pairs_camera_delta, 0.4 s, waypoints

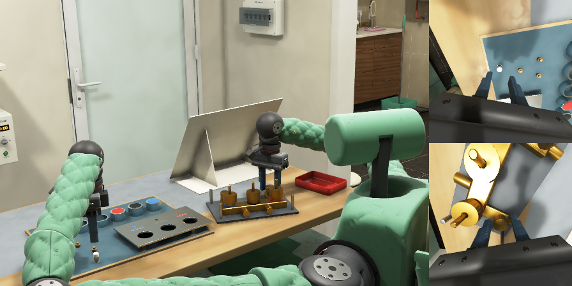R 179 145 1872, 3 96 27, -80 -14 58, 42. L -312 235 1499, 3 96 29, -23 -28 93, 35. Camera 737, -3 -96 -29

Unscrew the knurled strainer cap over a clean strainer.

R: position x=+0 y=+0 z=+0 rotation rx=+0.8 ry=+28.3 rz=+8.5 | L: position x=+0 y=+0 z=+0 rotation rx=-0.1 ry=-0.1 rz=+0.0
